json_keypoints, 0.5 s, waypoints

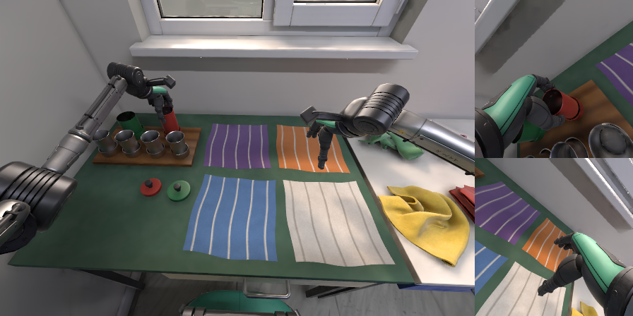R 495 -199 943, 0 0 -100, 100 0 0, 96, tips 15 -12 123, 21 106 124, 4 106 125, -13 107 122, -28 104 102. L 694 294 901, 0 0 -100, -100 -1 0, 50, tips 15 -14 124, 24 -80 125, 6 -79 125, -10 -43 56, -22 -42 51. Base. Camera 130 3 1309, 66 3 -75, 4 -100 0
{"right": {"points": [494.9, -199.0, 1062.6, 437.0, -199.2, 942.5, 553.0, -199.0, 942.7], "thumb": [14.9, -12.0, 123.1], "index": [21.1, 105.6, 124.2], "middle": [3.9, 106.2, 125.3], "ring": [-12.6, 106.7, 121.6], "little": [-28.2, 104.4, 102.2]}, "left": {"points": [694.5, 293.2, 1021.4, 659.4, 293.4, 901.4, 729.5, 293.8, 901.4], "thumb": [15.1, -14.4, 124.4], "index": [23.9, -79.9, 125.1], "middle": [6.1, -78.9, 125.1], "ring": [-10.2, -43.2, 55.8], "little": [-21.8, -41.9, 51.1]}, "base": [0.0, 0.0, 0.000]}

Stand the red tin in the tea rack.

{"right": {"points": [494.7, -199.1, 1062.6, 436.9, -199.3, 942.5, 552.9, -199.1, 942.7]}, "left": {"points": [696.2, 295.0, 1013.2, 668.5, 295.2, 893.2, 723.8, 295.5, 893.2], "thumb": [17.9, -43.5, 117.3], "index": [21.9, -64.0, 122.5], "middle": [6.2, -64.1, 121.1], "ring": [-10.3, -43.5, 55.6], "little": [-21.1, -41.0, 51.9]}, "base": [-0.1, 0.0, 0.000]}
